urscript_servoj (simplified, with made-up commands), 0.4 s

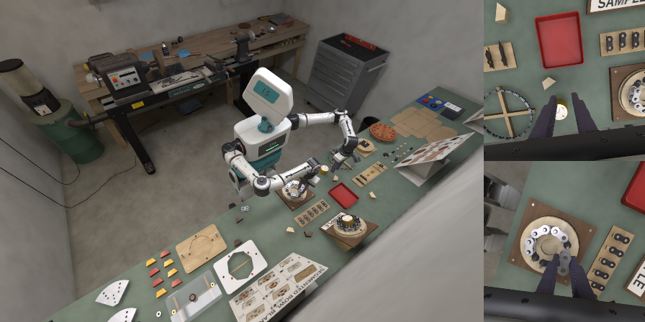R joints 97 3 -88 87 97 -93 -21, 403 59 962, -1 -1 -100, 96 27 -1, 23. L joints 101 63 -85 107 99 -102 46, 423 314 1007, 0 0 -100, 1 -100 0, 32. Torso joints 345. Base. Camera 757 -598 2095, -52 32 -79, 54 84 -1
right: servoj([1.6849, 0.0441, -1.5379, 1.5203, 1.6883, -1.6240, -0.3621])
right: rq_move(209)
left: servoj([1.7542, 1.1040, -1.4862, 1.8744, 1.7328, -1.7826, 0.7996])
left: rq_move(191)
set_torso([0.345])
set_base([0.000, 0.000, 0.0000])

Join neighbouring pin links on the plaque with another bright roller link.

right: servoj([1.6452, 0.0232, -1.5658, 1.5030, 1.6463, -1.5877, -0.3617])
right: rq_move(219)
left: servoj([1.7546, 1.1047, -1.4857, 1.8744, 1.7337, -1.7829, 0.7993])
set_base([0.000, 0.000, 0.0001])
